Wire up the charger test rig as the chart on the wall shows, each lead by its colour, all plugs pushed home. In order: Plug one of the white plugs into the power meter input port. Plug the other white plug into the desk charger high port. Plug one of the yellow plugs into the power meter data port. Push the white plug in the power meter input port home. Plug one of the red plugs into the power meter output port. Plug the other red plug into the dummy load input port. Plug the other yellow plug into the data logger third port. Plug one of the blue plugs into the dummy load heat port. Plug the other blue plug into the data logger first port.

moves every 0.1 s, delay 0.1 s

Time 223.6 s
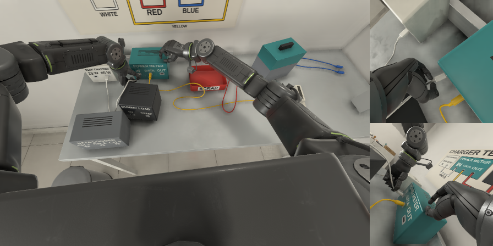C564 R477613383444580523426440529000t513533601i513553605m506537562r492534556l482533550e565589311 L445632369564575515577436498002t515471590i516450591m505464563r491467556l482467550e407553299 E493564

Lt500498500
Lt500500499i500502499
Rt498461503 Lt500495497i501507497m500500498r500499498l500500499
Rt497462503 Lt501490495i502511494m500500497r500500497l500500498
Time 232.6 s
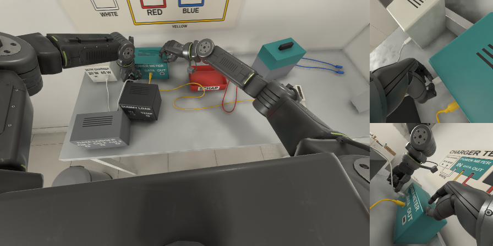C564 R477613383444580523426440529000t512533601i513553605m506537562r492534556l482533550e565589311 L444632372547587514588453498000t511469591i516454592m506463556r492465549l482465545e415551304 E493564

Lt506483490i504516489m500500499
hold
Lt506482489i504517488
L501501505t506481488i504517487l500500499
hold
L501501506t507480487i505519486r499499499
L501501507
Lt507479486i505520485m500499499
hold
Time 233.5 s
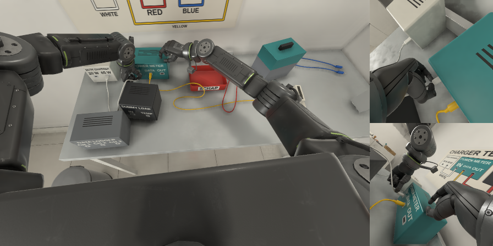C564 R477613383444580523426440529000t512533601i513553605m506537562r492534556l482533550e565589311 L444632372547587514588453499000t510469591i515454593m506463555r491464549l482465544e416551304 E493564

Lt508478484i505521483r500500499
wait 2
Lt508477483i505522482m500500499l500500499
Lt508476482i505522481
hold
L502501507
hold
L502502507
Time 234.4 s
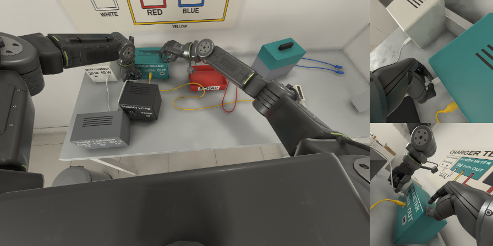C564 R477613383444580524426440528000t511532601i513553605m506537562r492534556l482533550e565589312 L445632372547587514588453499000t510469591i515454593m506462553r491464548l482465543e416551305 E493564

L501503508
L500503508
hold
L499501507i506523481m500500499r500499499
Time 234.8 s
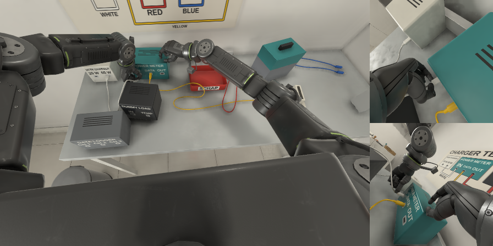C564 R477613383444580524426440528000t511532601i513553605m506537562r492534556l482533550e565589312 L445633373547587514588453499000t509469591i515454593m506462553r491464548l482465543e416552305 E493564

hold
L500500507
L500499507
L501499507
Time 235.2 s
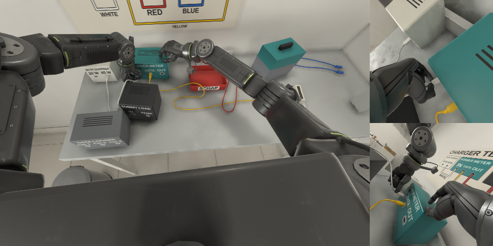C564 R477613383444580524426440528000t511533601i513553605m506537562r492534556l482533550e565589312 L444632373547587514588453499000t509469591i515454593m506462553r491464547l482465543e416552305 E493564

L502500507
L502501508
L501502508
hold
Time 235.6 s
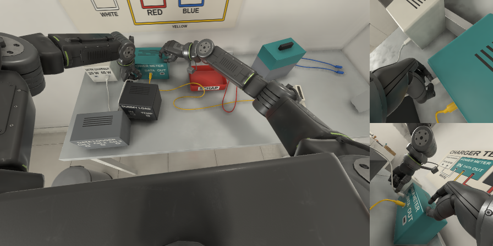C564 R477613383444580524426440528000t511532601i513553605m506537562r492534556l482533550e566589312 L445632373547587514588453499000t509468591i515454593m506462553r491464547l482465543e416552305 E493564

hold
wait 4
L502501507
Le505499503
hold
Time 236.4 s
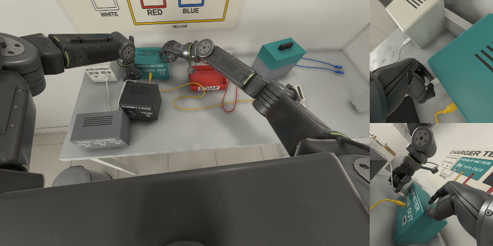C564 R477613383444580524426440528000t511532601i513553605m506537562r492534556l482533550e565589312 L445632373547587515588453499000t509468591i515454593m506462553r491464547l482465543e416552305 E493564

L502501508
hold
L502501508500501500500
hold
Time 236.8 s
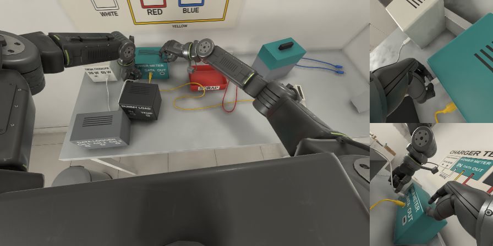C564 R477612383444580524426440528000t511532601i513553605m506537562r492534556l482533550e566589312 L445632373547587514588453499000t509468591i515454593m506462553r491464547l482465543e417551305 E493564

hold
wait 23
L501501506
L501501504
L501501502
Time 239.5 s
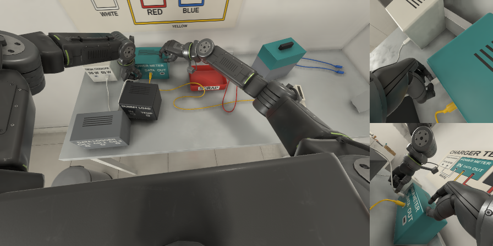C564 R477612383444580523426440528000t511532601i513553605m506537562r492534556l482533550e566589312 L445632373547587514588453499000t509468591i515454593m506462553r491464547l482465543e417551305 E493564

L501501501t510476481i506523480
Lt508481487i504517486m500500502r500500501l500500501
Lt506494496i501505495m499501505r500501502l500501503
Lt505503499i500495499m499501509r500502507l500501504
